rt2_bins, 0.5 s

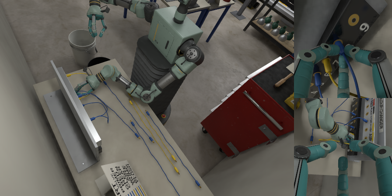R 450 -186 343, 31 72 -62, 95 -23 21, 26, tips 0 -21 146, 18 11 146, -18 11 146. L 655 -45 77, 92 -3 -39, -20 -89 -41, 8, tips 0 11 146, 12 -8 145, -10 -4 146. Base. Camera 791 593 1018, -44 -35 -83, -81 55 20

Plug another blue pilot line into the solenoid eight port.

0 128 128 128 128 128 128 208 128 128 128 128 128 128 128 128 128 126 128 128 128 128 128 255 128 129 128 128 128 128 127 128 129 128 128 128
